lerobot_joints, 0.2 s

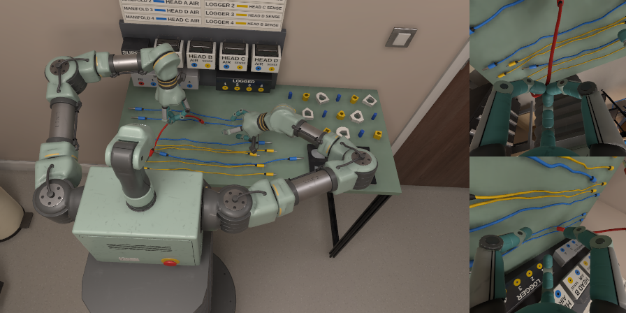R joints 89 72 -99 122 112 -44 -12, 457 -211 960, 30 64 -70, 30 63 71, 59, tips 0 -37 146, 32 19 147, -32 19 147. L joints 100 14 -87 96 -107 112 -34, 427 -10 1036, -16 -6 -99, 16 -99 3, 1, tips 0 6 134, 10 -7 133, -7 -3 134. Torso joints 355. Base. Camera -339 -192 2035, 53 -2 -85, 3 -100 5
{"right_j1.pos": 88.8, "right_j2.pos": 71.7, "right_j3.pos": -98.8, "right_j4.pos": 121.6, "right_j5.pos": 112.3, "right_j6.pos": -44.5, "right_j7.pos": -11.8, "right_grip.pos": 41, "right_thumb_x.pos": 0.0, "right_thumb_y.pos": -37.4, "right_thumb_z.pos": 146.4, "right_index_x.pos": 32.4, "right_index_y.pos": 18.7, "right_index_z.pos": 146.7, "right_middle_x.pos": -32.4, "right_middle_y.pos": 18.8, "right_middle_z.pos": 146.7, "left_j1.pos": 100.4, "left_j2.pos": 14.0, "left_j3.pos": -87.3, "left_j4.pos": 96.4, "left_j5.pos": -106.8, "left_j6.pos": 112.0, "left_j7.pos": -34.1, "left_grip.pos": 1, "left_thumb_x.pos": 0.0, "left_thumb_y.pos": 6.0, "left_thumb_z.pos": 133.6, "left_index_x.pos": 9.8, "left_index_y.pos": -6.8, "left_index_z.pos": 132.9, "left_middle_x.pos": -6.5, "left_middle_y.pos": -3.2, "left_middle_z.pos": 134.1, "t1.pos": 354.8, "forward.pos": 0.0, "left.pos": 0.0, "turn_left.pos": 0.0}

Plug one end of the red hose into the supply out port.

{"right_j1.pos": 89.9, "right_j2.pos": 66.2, "right_j3.pos": -100.1, "right_j4.pos": 122.1, "right_j5.pos": 101.5, "right_j6.pos": -46.2, "right_j7.pos": -3.9, "right_grip.pos": 35, "right_thumb_x.pos": 0.0, "right_thumb_y.pos": -33.4, "right_thumb_z.pos": 146.3, "right_index_x.pos": 28.4, "right_index_y.pos": 15.7, "right_index_z.pos": 146.7, "right_middle_x.pos": -28.3, "right_middle_y.pos": 15.8, "right_middle_z.pos": 146.7, "left_j1.pos": 100.4, "left_j2.pos": 14.1, "left_j3.pos": -87.3, "left_j4.pos": 96.3, "left_j5.pos": -106.8, "left_j6.pos": 112.0, "left_j7.pos": -34.3, "left_grip.pos": 0, "left_thumb_x.pos": 0.0, "left_thumb_y.pos": 1.2, "left_thumb_z.pos": 130.1, "left_index_x.pos": 3.6, "left_index_y.pos": -2.3, "left_index_z.pos": 129.2, "left_middle_x.pos": 0.1, "left_middle_y.pos": 0.4, "left_middle_z.pos": 128.6, "t1.pos": 354.8, "forward.pos": 0.0, "left.pos": -0.1, "turn_left.pos": 0.0}
